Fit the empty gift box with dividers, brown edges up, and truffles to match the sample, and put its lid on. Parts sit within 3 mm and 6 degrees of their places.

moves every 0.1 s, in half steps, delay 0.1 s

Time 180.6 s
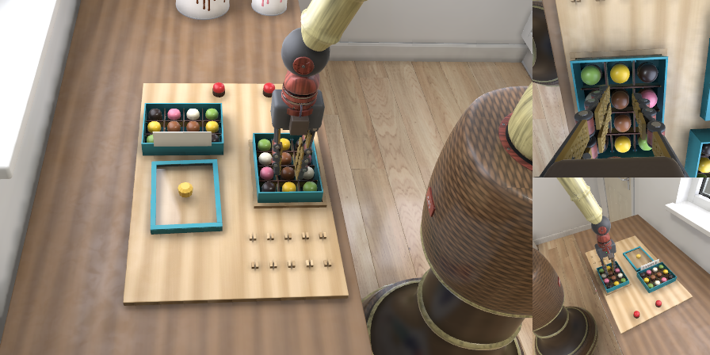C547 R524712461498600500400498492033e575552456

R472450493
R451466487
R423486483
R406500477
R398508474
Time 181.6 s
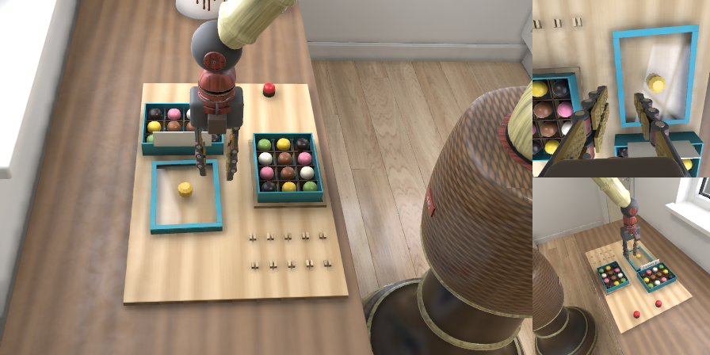C547 R484710450500600500400500492038e558565449

R437520486
R459514492
R484506497
hold
hold
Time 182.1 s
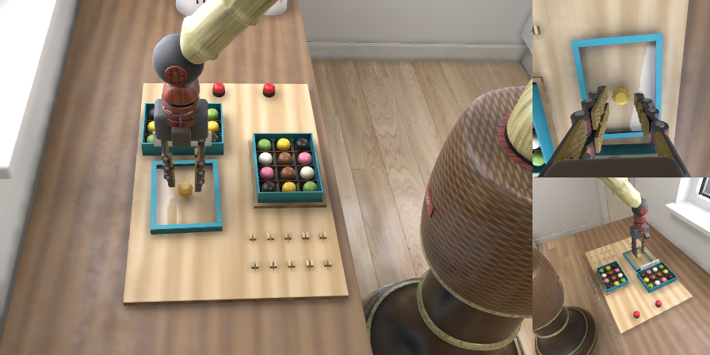C547 R474714447499600500400499492038e552572448

R502496502
hold
hold
hold
R502496504
hold
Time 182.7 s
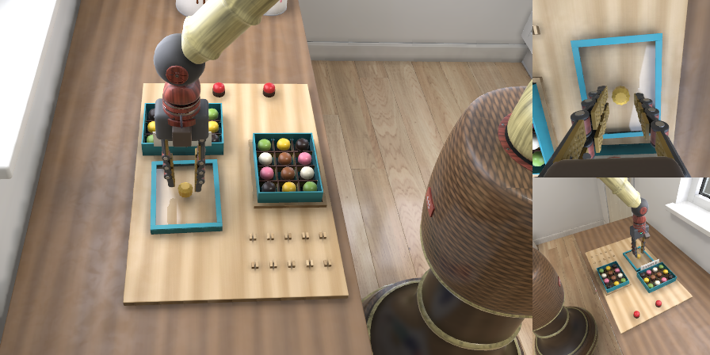C547 R474714447499600500400499492038e552572448

Re484508503
hold
hold
R502504500
R502510500
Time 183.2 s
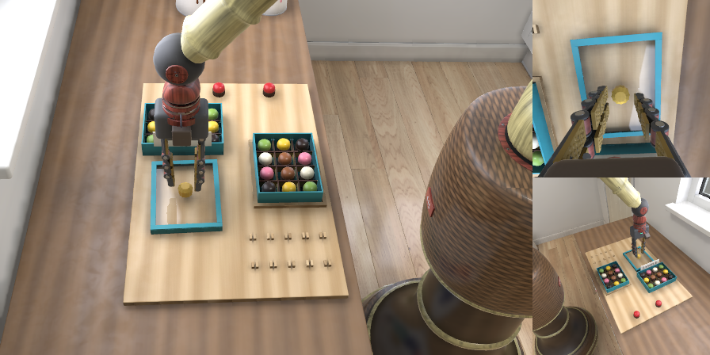C547 R474714448499600500400499492038e551572448

R504518500
R504522500
R504522500
R502516502
hold
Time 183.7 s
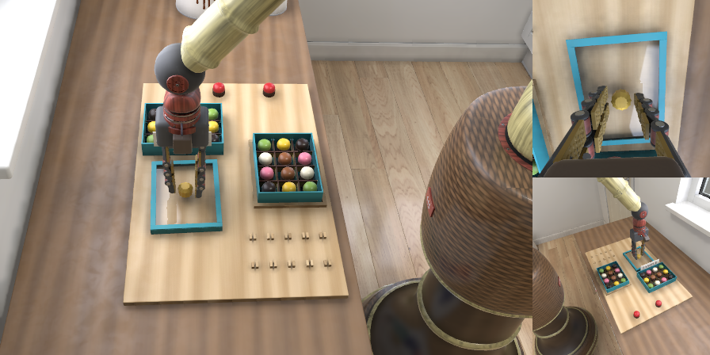C547 R474720447499600500400499492038e549575448

R502500502
hold
R502496500500500500485
hold
R502496502
hold
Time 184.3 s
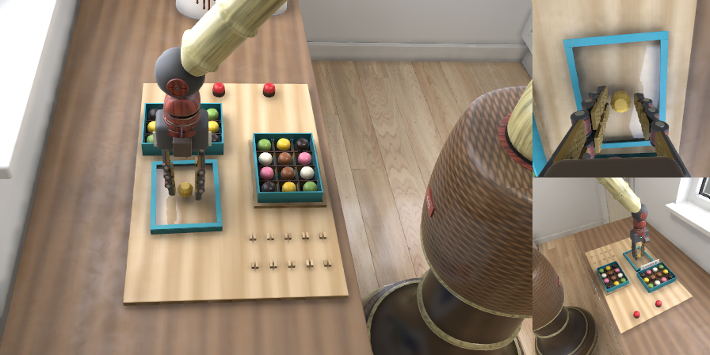C547 R474720447499600500400499492038e549576448

hold
hold
hold
hold
hold
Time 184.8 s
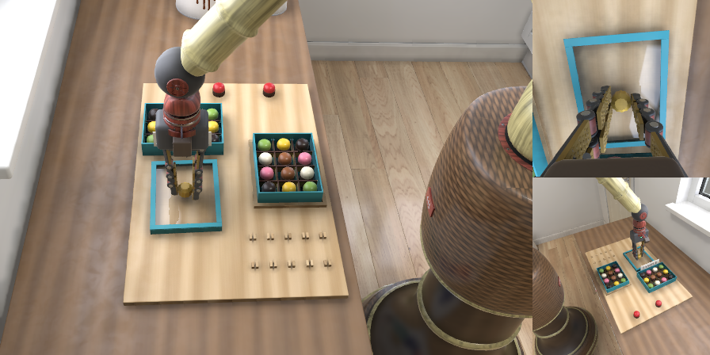C547 R474720447499600500400499492028e549576448

hold
hold
hold
R504496500
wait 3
R502486502
R506476503
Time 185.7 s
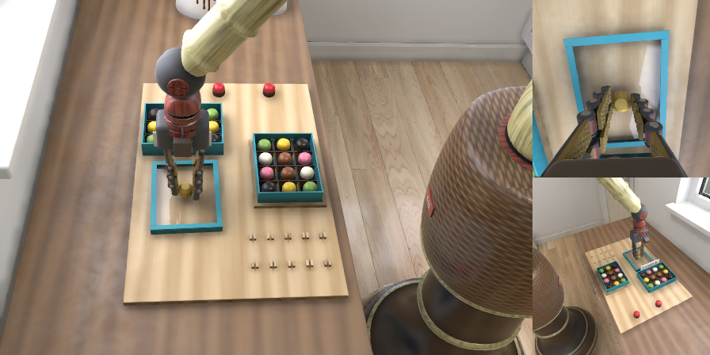C547 R474720447499600500400499492027e550575448

R517458508
R533444513500500498500
R552432521
R568430526
R579436531502502498500
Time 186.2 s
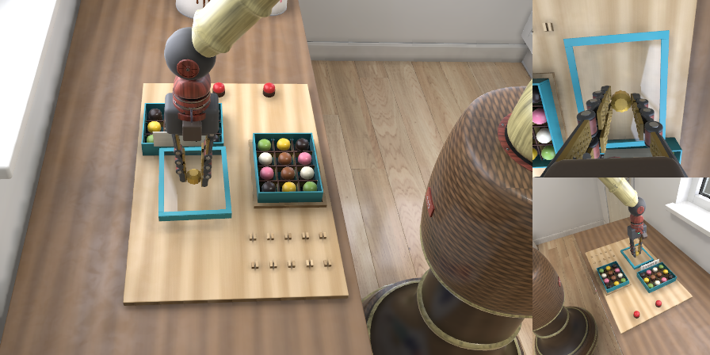C547 R482708450499600500400499491027e559562450

R583446532502502496500
R589466534503502494500
R595484537
R597502537502502496500
R595516537
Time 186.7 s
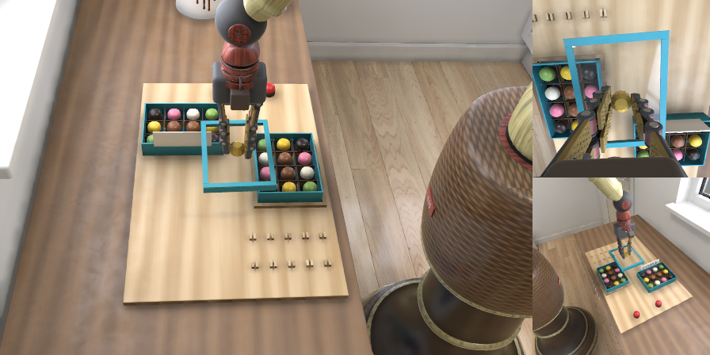C547 R504699459500600502400501493027e573550453

R589530534502504496500
R580538529
R560534522
R539522514
R521508508
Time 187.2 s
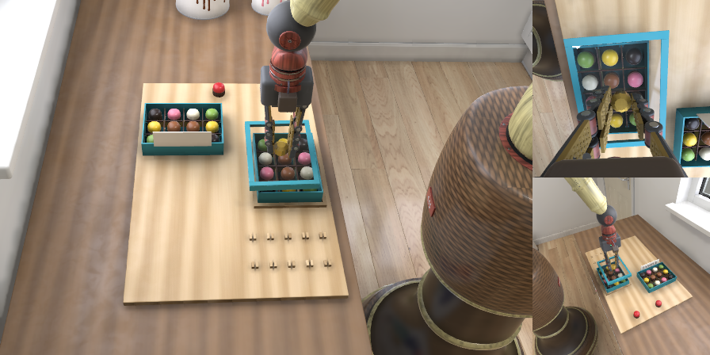C547 R522707467502600503400502495027e577550457

R508500503
hold
hold
hold
R502502502
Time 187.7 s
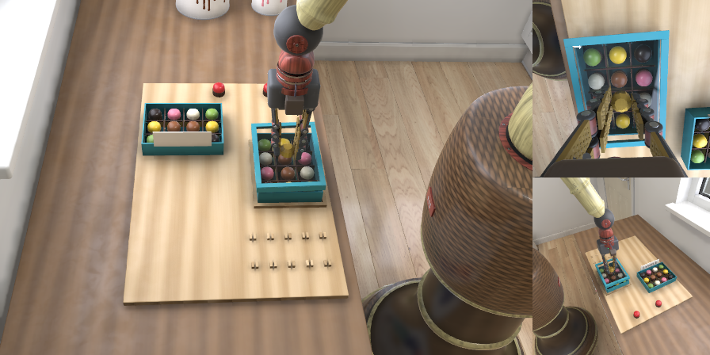C547 R524708467502600503400503495027e577550457

R502508502
R502510502
R502508502
R504504502
R506502505
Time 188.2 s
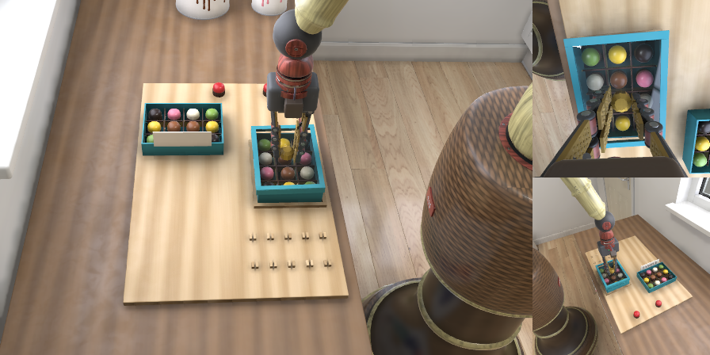C547 R524711468502600503400503495027e575551458

R506502505500500504500
R506504503497500506500
R504508500495500506500
R502512500496500504500
R502512502
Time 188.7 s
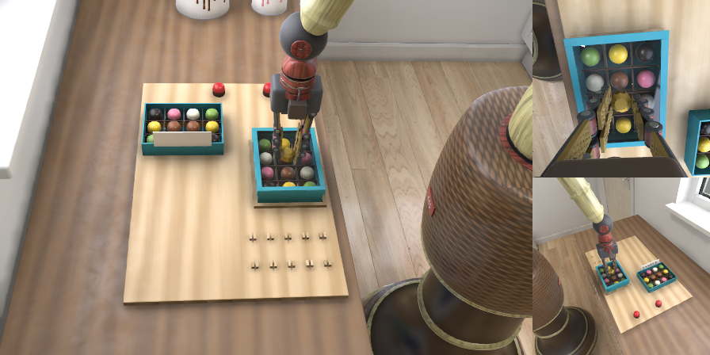C547 R525714468499600501400499495027e575552459

R502508502
R502502500
hold
hold
R502498500
hold
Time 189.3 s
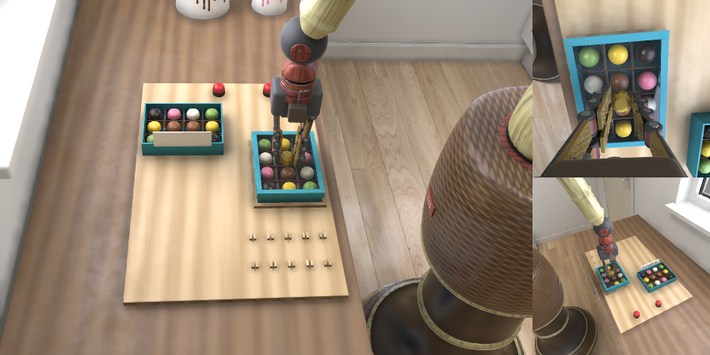C547 R525715468499600500400499495027e574553460

R502500500
hold
hold
R502500500500500500511
hold
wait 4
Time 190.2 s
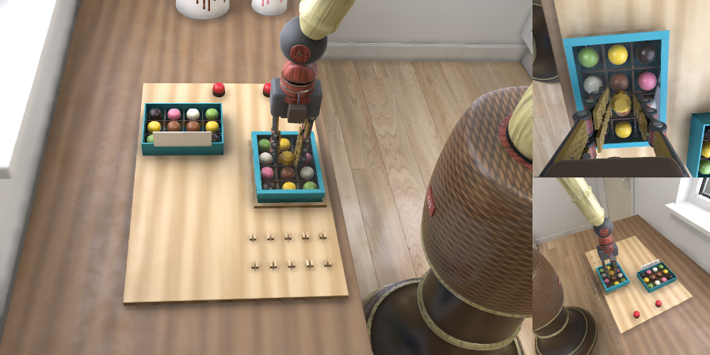C547 R524715468499600500400499495039e574553460

R502492500
R502482500
R504460500500500500540
R510438499500500500540
R518420498500500502540
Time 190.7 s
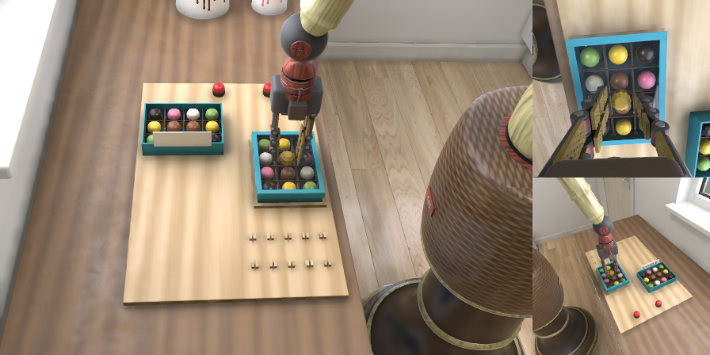C547 R525710468499600500400499495039e579549459

R529408495500500500540
R535402493500500500540
R535400491500500498537
R531412493
R522434496
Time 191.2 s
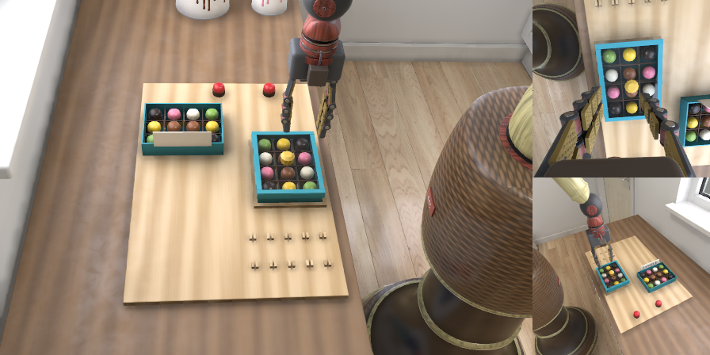C547 R533685466498600501400498495068e599534455

R514462499e520480496
R506484501
hold
hold
hold
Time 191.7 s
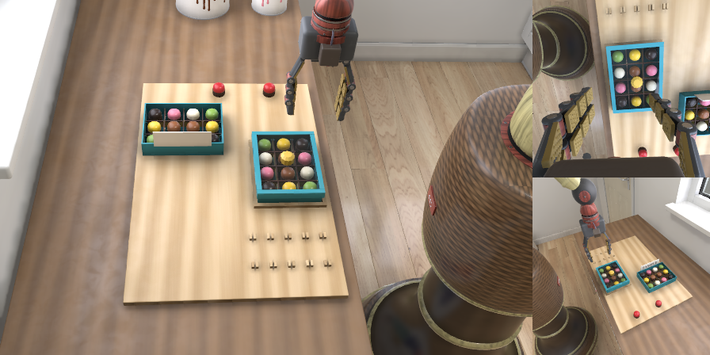C547 R534681466499600501400499495080e602532454

R504494500
hold
R504494500
hold
hold
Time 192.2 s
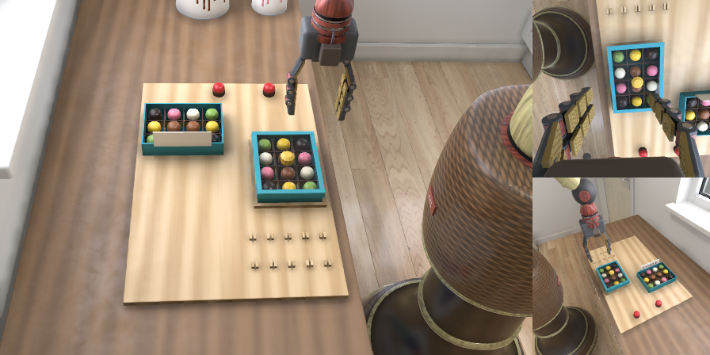C547 R535680466499600501400499495080e603531454

hold
R502496502
hold
hold
hold
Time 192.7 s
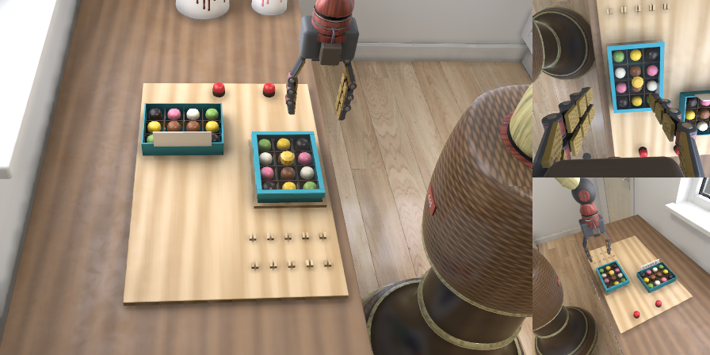C547 R535680466499600501400499495080e603531454

hold
hold
hold
hold
hold
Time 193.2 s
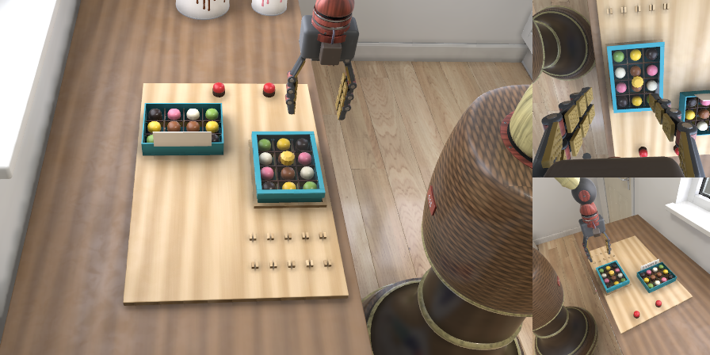C547 R535680466499600501400499495080e603531454

done
